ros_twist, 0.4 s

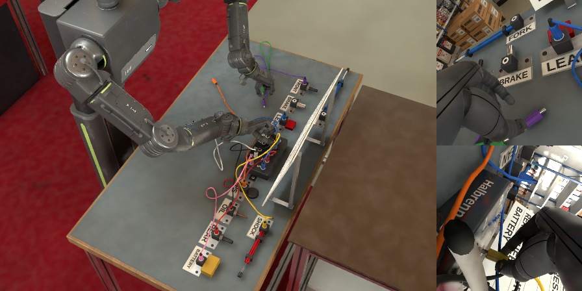R 550 130 64, 91 -14 -39, 15 99 0, 2, tips 11 28 105, 13 48 106, 6 37 57, -8 35 51, -17 34 45. L 423 338 51, 0 0 -100, -89 -46 0, 13, tips 13 -22 105, 13 -57 105, 5 -37 62, -9 -34 55, -17 -33 50. Base. Camera 900 -897 1381, -31 55 -78, 89 46 -3

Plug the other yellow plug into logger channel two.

right_twist: {linear: {x: -0.001, y: -0.008, z: -0.020}, angular: {x: 0.00, y: 0.00, z: 0.00}}
right_gripper: {position: 0.000}
right_thumb: {thumb_x: 0.003, thumb_y: 0.033, thumb_z: -0.014}
right_index: {index_x: 0.007, index_y: -0.032, index_z: -0.016}
right_middle: {middle_x: 0.000, middle_y: 0.000, middle_z: -0.006}
right_ring: {ring_x: 0.000, ring_y: 0.002, ring_z: -0.005}
right_little: {little_x: 0.000, little_y: 0.001, little_z: -0.005}
left_twist: {linear: {x: 0.000, y: 0.000, z: 0.000}, angular: {x: 0.00, y: 0.00, z: 0.00}}
left_gripper: {position: 0.013}
left_thumb: {thumb_x: 0.000, thumb_y: 0.000, thumb_z: 0.000}
left_index: {index_x: 0.000, index_y: 0.000, index_z: 0.000}
left_middle: {middle_x: 0.000, middle_y: 0.000, middle_z: 0.000}
left_ring: {ring_x: 0.000, ring_y: 0.000, ring_z: 0.000}
left_little: {little_x: 0.000, little_y: 0.000, little_z: 0.000}
cmd_vel: {linear: {x: 0.000, y: 0.000}, angular: {z: 0.000}}
